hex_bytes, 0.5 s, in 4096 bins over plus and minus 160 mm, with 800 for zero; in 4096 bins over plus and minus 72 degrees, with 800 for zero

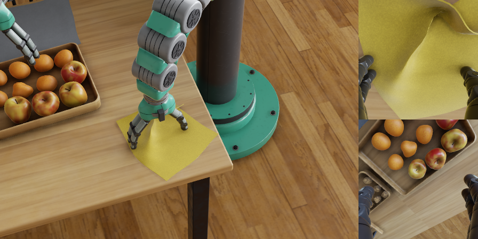R -440 1026 1031, 0 100 0, 96 0 -28, 126, tips 0 -75 146, 12 74 147, -12 74 147. L -77 1242 938, -1 100 0, 94 1 35, 126, tips 0 72 146, 12 -72 146, -12 -71 146. Camera 1259, -1 78 62, 100 2 0

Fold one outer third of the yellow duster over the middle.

8008008008008008000008008008008008008008008008008817B26007EF7F670948E8007467FE800920803800923804
